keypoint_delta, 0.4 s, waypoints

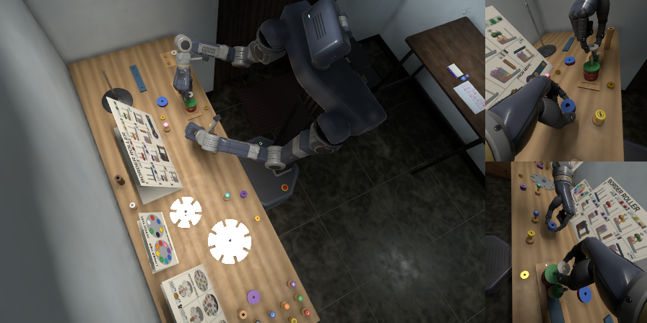R -96 1250 803, 17 99 -3, -20 0 -98, 14, tips 15 26 125, 15 67 126, 7 43 67, -10 41 60, -21 41 54. L -44 1300 639, 18 91 38, 90 0 -44, 16, tips 15 -25 124, 15 -68 125, 6 -44 64, -10 -43 57, -22 -42 52. Base. Camera 1393, 12 93 35, 99 -13 0

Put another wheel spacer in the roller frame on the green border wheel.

R502508500499501485505500514t501504499i501495499m500500500r500500499l500499500 L500500500486500507514500493t501493499i501506498m500500501r500500500l500500500 B500500500
